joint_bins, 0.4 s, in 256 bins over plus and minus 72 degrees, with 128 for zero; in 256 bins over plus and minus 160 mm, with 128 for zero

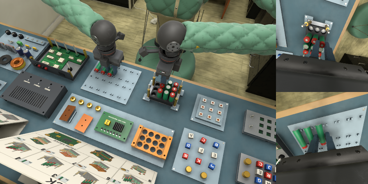R joints 104 38 -104 113 -82 81 -108, 697 -89 15, 0 1 -100, 0 100 1, 23. L joints 100 45 -91 114 98 -92 159, 699 145 81, 0 0 -100, -100 -1 0, 17. Torso joints 456. Base. Camera 1134 222 698, -47 -21 -86, -38 93 -1

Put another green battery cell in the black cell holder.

129 128 127 128 128 127 128 0 128 128 128 128 128 128 128 74 128 128 128 128
